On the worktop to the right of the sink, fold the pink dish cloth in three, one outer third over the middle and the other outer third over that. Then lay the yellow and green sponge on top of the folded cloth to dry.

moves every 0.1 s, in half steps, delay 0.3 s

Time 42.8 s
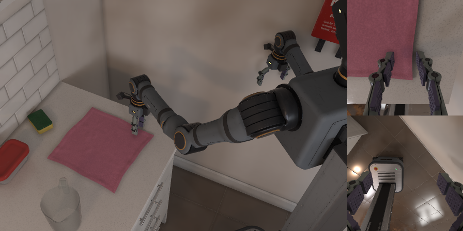C550 R621796555500600500592500538106e652753481 L481814496497600494545507589039e528746432

L501512498
L501512498
L501512498
L503512497
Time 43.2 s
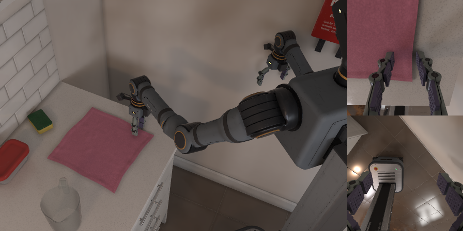C550 R621796555500600500592500538106e652753481 L481816496497600493545507589039e528746433

L502498499
hold
hold
hold
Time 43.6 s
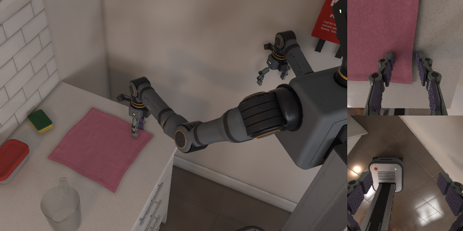C550 R621796555500600500592500538106e652753481 L481817496497600494545507589039e528746434

L503498497
hold
hold
L501500496
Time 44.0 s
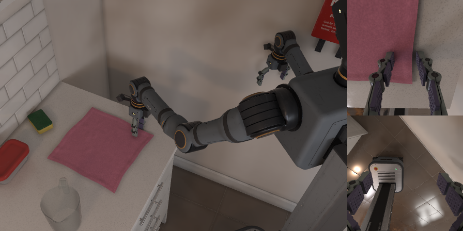C550 R621796555500600500592500538106e652753481 L481817496497600494545507589039e528746433

L502500494502498501490
L499500489
L497500487
L497500487
hold
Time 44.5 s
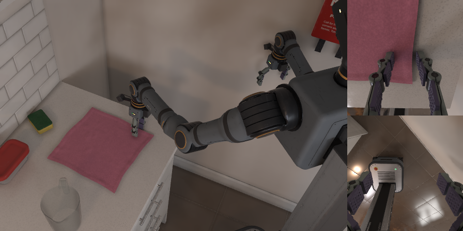C550 R621796555500600500592500538106e652753481 L481817496497600494545507589039e528746433

hold
L502500499500500500495
L502500499
L502500499
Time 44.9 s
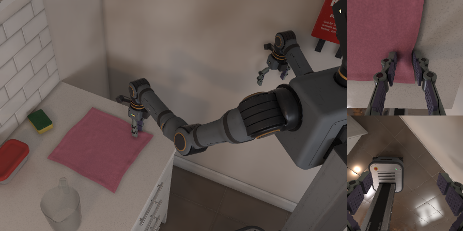C550 R621796555500600500592500538106e652753481 L480817495497600494545507589029e528747431

L502500499500500500500
hold
hold
hold
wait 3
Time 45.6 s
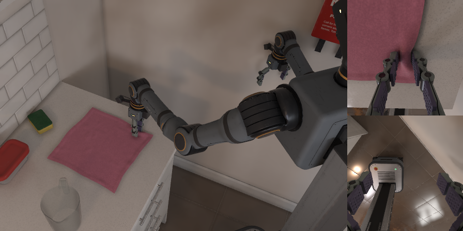C550 R621796555500600500592500538106e652753481 L480817494496600494544507589024e528747431

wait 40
L502500499502500499500
L501498496517500492500
L500494492529500485500
L499492489541500480500
L499490489545502479497
L497490489547500477500
L497490489547500477495
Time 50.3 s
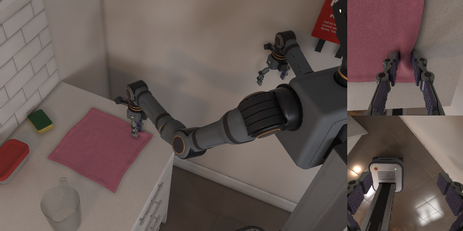C550 R621796555500600500592500538106e652753481 L480817494501600502544498590024e526747428

L497490487548500475500
L497490487548500475497
L497492487548500475500
L495494486547500477497
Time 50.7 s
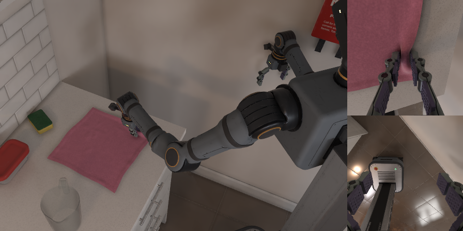C550 R621796555500600500592500538106e652753481 L479816492514595529542468585018e520746412

L495496486547500479500
L495496486542500480494
L495498488535498484494
L495500488528498489500
